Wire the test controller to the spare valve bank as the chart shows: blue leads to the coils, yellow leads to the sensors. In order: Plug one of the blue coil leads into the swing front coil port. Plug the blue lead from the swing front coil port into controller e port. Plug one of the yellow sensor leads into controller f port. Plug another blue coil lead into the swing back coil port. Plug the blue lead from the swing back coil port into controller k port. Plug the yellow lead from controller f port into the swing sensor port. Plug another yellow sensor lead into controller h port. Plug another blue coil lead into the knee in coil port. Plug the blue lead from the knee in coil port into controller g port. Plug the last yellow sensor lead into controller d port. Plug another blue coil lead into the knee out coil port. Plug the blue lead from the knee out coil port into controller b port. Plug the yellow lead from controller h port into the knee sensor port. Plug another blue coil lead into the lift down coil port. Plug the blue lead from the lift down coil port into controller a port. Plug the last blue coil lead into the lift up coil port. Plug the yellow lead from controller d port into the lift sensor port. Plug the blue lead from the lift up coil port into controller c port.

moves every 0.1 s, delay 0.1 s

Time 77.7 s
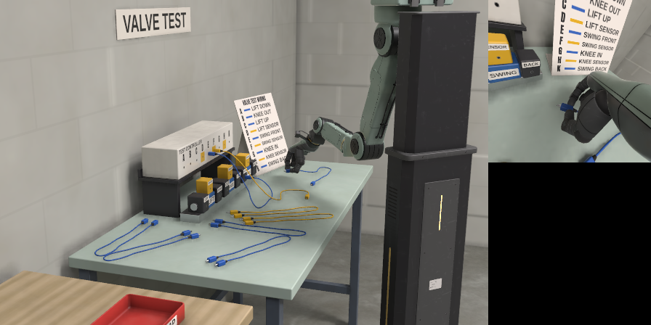C514 R543679905470595491473501596001t522542629i526569631m508554576r487552567e604628803

R479493493500522500500
R482494493500522500500
R484498493500523500500
R485502494500523500500
R482505497500520500500
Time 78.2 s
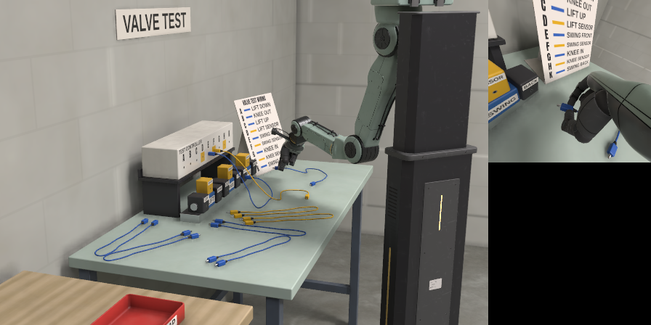C514 R533676902469595505516500599001t522542629i526569631m508554576r487552567e598629797

R477506501500516500500
R479506503500511500500
R484505503
R491503502i502482489
Rt502514493i501486492m500500499
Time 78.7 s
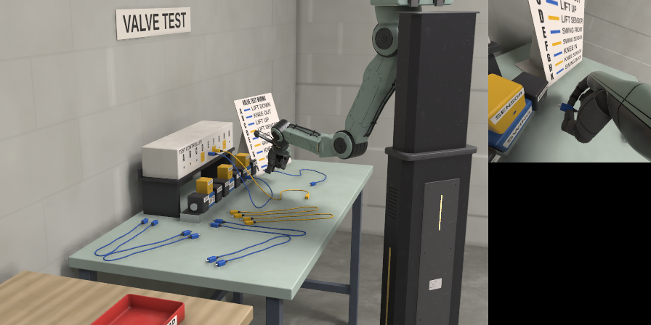C514 R522679903470595512537500593001t522542629i526569631m508554576r487552567e588625801

R500499500t502509495i501490494r500501499
Rt502509496i501490495
hold
Rr500499501
hold
hold
